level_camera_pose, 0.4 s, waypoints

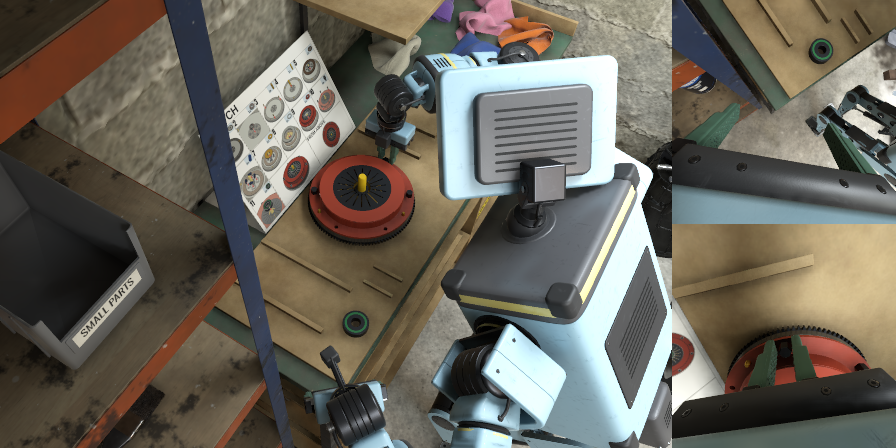R 129 1166 1018, 0 100 0, 85 0 -52, 21. L 11 1083 381, -9 88 47, 98 0 19, 110. Base. Camera 1237, 0 82 57, 100 0 0
R532791504500600500585500448021 L503771345491588547598500519110 B500500500

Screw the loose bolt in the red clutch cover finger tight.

R531792505500600500600500495021
